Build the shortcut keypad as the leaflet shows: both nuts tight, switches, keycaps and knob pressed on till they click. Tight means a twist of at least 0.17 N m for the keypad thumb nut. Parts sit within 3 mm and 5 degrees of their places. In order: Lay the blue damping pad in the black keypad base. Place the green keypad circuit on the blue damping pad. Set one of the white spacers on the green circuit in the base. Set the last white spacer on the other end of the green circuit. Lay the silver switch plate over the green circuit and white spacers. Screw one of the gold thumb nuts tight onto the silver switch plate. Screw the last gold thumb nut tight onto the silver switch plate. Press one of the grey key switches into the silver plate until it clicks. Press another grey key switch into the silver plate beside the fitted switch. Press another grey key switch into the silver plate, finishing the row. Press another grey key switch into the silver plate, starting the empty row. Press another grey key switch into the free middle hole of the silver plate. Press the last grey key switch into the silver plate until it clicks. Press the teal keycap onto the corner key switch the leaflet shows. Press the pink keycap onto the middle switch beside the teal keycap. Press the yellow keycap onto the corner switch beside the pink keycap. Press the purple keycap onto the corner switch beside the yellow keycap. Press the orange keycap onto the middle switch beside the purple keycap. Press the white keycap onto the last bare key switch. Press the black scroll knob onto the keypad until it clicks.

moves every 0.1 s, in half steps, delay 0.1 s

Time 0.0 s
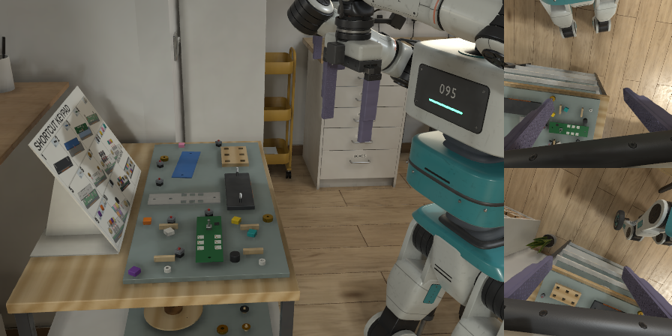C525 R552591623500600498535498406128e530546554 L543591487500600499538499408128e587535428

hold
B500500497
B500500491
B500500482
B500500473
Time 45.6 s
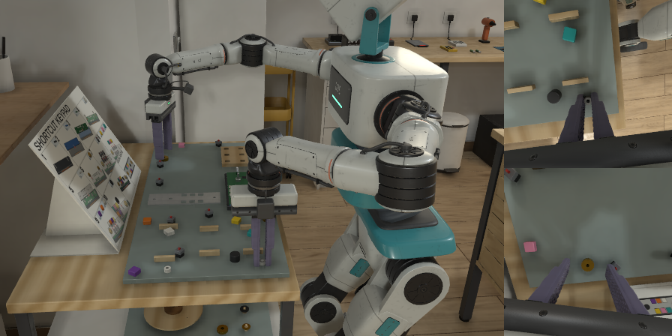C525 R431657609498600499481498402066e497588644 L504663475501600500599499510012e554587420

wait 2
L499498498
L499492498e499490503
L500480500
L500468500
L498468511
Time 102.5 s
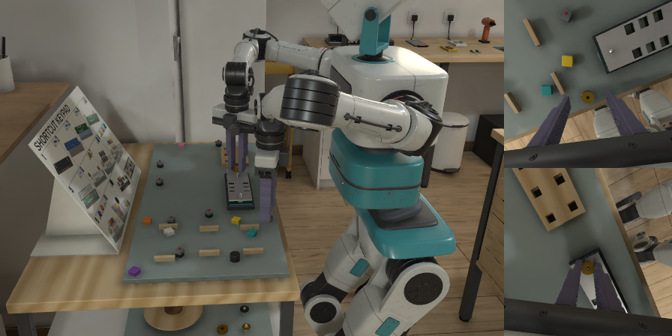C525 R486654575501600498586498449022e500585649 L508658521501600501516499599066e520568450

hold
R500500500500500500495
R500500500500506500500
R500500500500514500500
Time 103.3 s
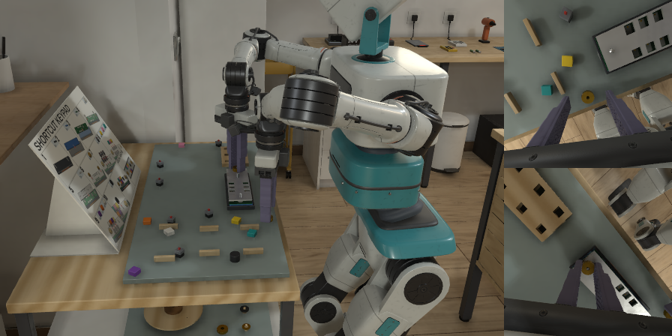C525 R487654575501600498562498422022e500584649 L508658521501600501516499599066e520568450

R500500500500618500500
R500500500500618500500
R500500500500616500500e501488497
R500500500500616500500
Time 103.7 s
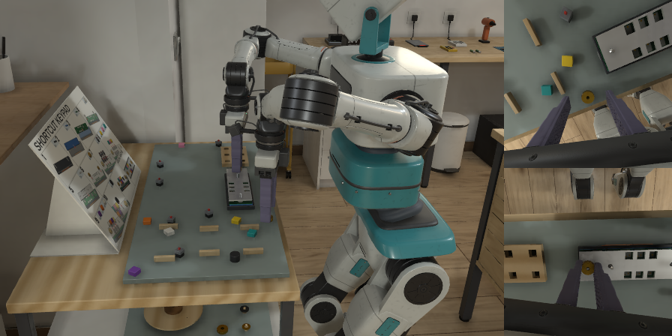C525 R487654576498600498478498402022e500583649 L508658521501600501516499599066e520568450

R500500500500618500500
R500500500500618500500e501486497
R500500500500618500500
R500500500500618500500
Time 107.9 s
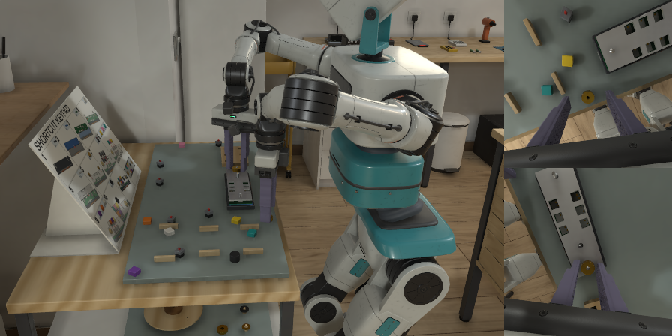C525 R489654575498600502404498529031e501579648 L508658521501600501516499599066e520568450

R500500500500382500500
R500500500500382500500
R500500500500384500500e499506498
R500500500500384500500
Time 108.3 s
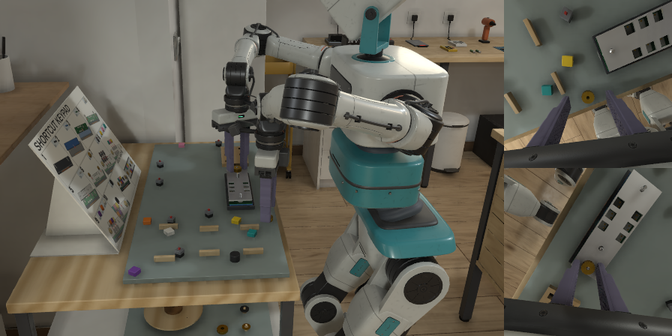C525 R488654576497600500412498452031e500581649 L508658521501600501516499599066e520568450

R500500500500382500500
R500500500502382499500e497506499
R500500500502384499500
R500500500500384500500
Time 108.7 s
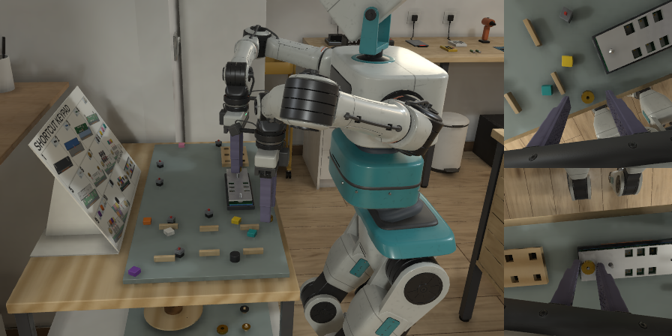C525 R487654576499600498494498400031e500583649 L508658521501600501516499599066e520568450

R500500500500382500500e500504500
R500500500500382500500
R500500500500392500500
R500500500500434500500
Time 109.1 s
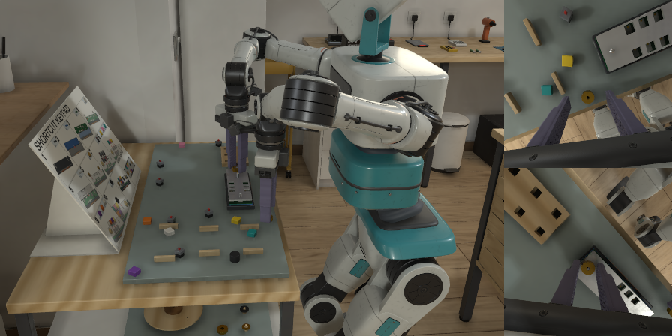C525 R486654575501600498574498433031e500584649 L508658521501600501516499599066e520568450

R500502500500476500500
hold
hold
R500500500500502500495 L500500500500500500495
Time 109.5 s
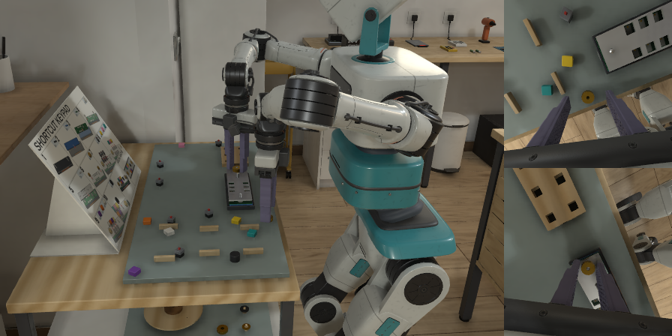C525 R486655575502600498586498449031e500585649 L508658521501600501516499599066e520568450

hold
hold
L500500500500500500495
R500500500500500500495
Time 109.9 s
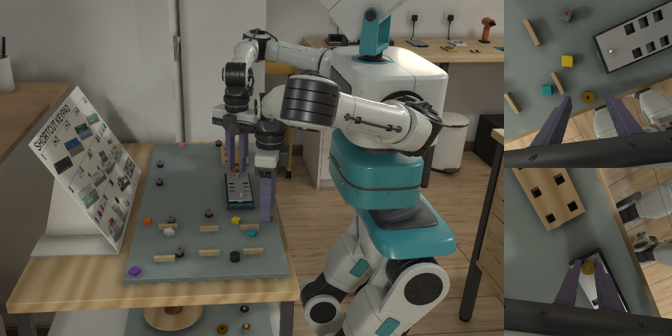C525 R486655575502600498586498448026e500585649 L508658521501600501516499599057e520568450

L500500500500500500495
R500500500500500500495
L500500500500500500495
R500500500501500502495
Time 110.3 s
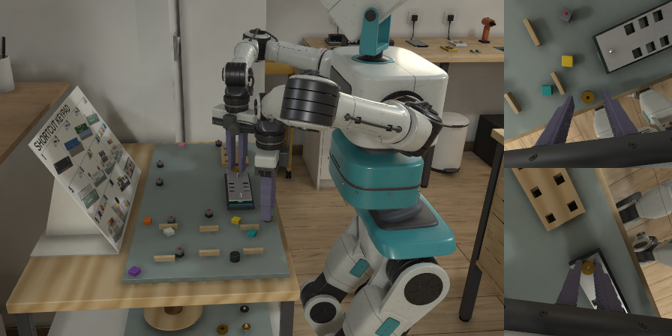C525 R486655575502600498586498448022e500585649 L508658521501600501516499599047e520568450

L500500500500500500495
R500500500500500500500
L500500500500500500495
hold
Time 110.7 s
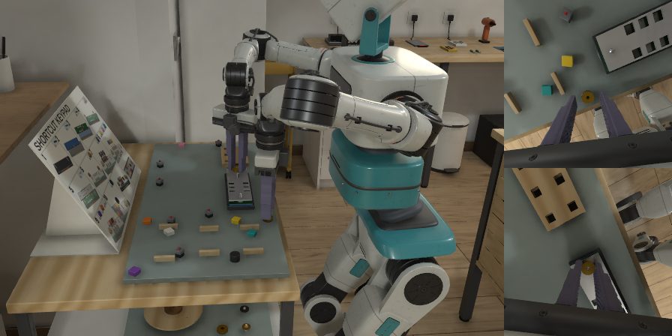C525 R486655575501600498586498449022e500585649 L508658521501600501516499599037e520568450

L500500500500500500495
hold
hold
R500500500500502500500 L500502500
R500500500500510500500 L500512500
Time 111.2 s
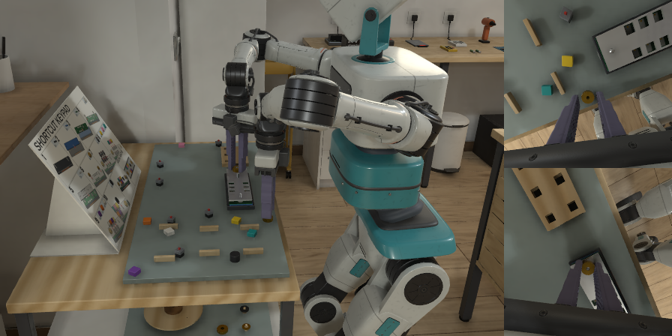C525 R486655575501600498586498448022e500585649 L508658521501600501516499599032e520568450

R500500500500524500500 L500522500
R500500500500562500500e501492502 L500522500
R500500500500598500500 L500518500
R500500500500614500500
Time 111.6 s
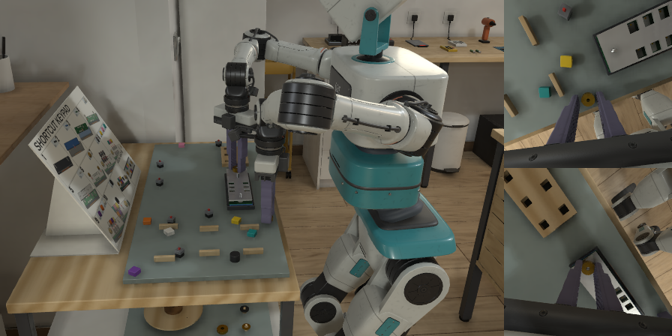C525 R487655575501600498570498429022e500585649 L508662521501600501516499599032e519570451

R500500500500618500500e502490499
R500500500500618500500 L500502500
R500500500500618500500
R501500502500616500500e501488497
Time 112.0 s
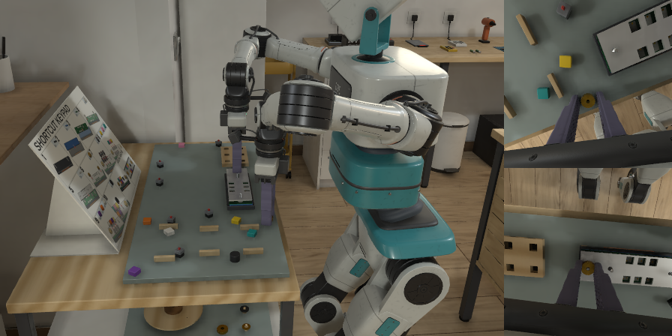C525 R487655576499600498489498401022e500583649 L508663521501600501516499599032e519570451

R501502502500616500500
R500502500500618500500
R500502500500618500500
R500502500500618500500e502488499
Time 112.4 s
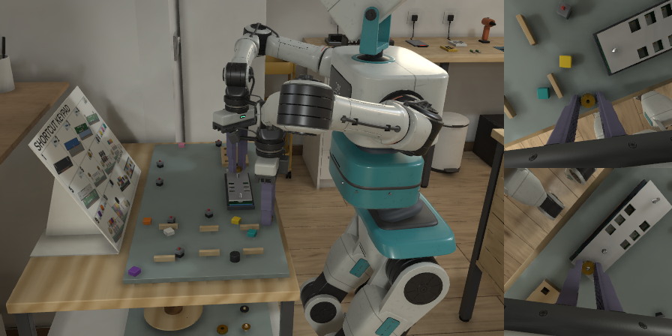C525 R488655575498600500415498447022e500581648 L508663521501600501516499599032e519570451

R501502502500618500500
R501502502500616500500
R500502500500616500500
R500502500500618500500e502486499
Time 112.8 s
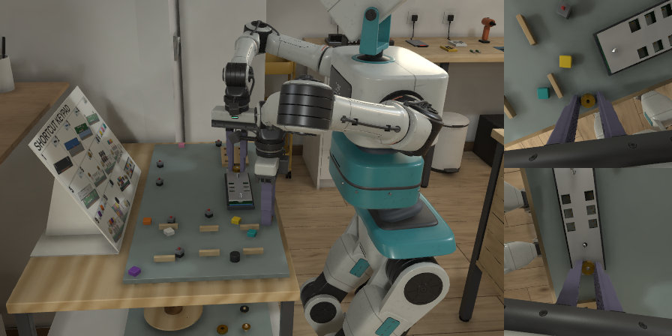C525 R489655575498600502406498533022e501579648 L508663521501600501516499599032e519570451

R500502500500618500500
R500502500500618500500
R500502500500620500500
R500500500500620500495e503484497
